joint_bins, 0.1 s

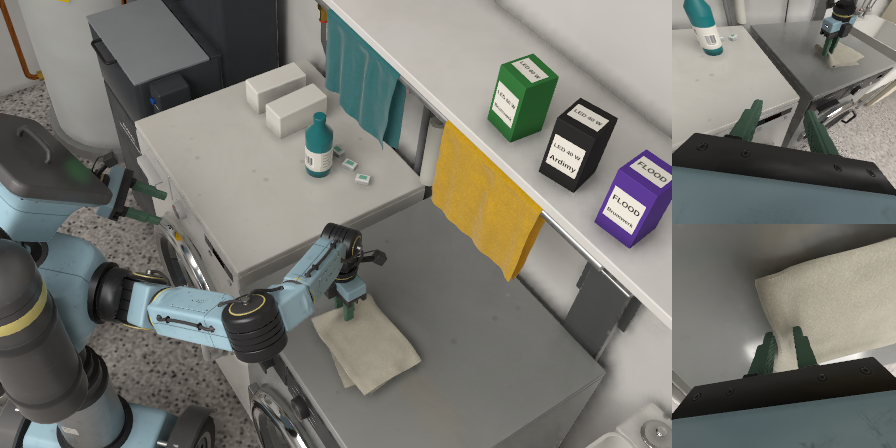R joints 38 129 -54 110 110 -77 33, 173 -617 38, -10 -10 -99, -70 -70 14, 26. L joints 72 6 -60 129 -125 70 31, 270 -170 147, 17 -88 -45, -99 -15 -7, 58. Torso joints 115. Camera -727 -746 1422, 63 11 -77, 21 -98 3

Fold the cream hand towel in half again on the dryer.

130 130 130 126 132 125 125 69 128 128 128 128 128 128 128 135 128
